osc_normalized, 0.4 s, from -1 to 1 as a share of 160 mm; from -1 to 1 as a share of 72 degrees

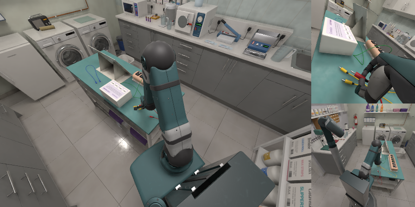R 504 -38 95, 18 16 -97, 92 -37 11, 1, tips 18 35 106, 19 56 107, 6 44 63. Base. Head -31 53. Camera 4 135 812, 52 -31 -80, -51 -86 0

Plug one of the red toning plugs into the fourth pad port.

[0.331, -0.140, 0.408, -0.244, -0.053, 0.200, 1.00, 0.000, 0.000, 0.000, 0.000, 0.000, 0.000, 0.000, 0.000, 0.000, 0.000, 0.000, 0.000, 0.000, 0.000]
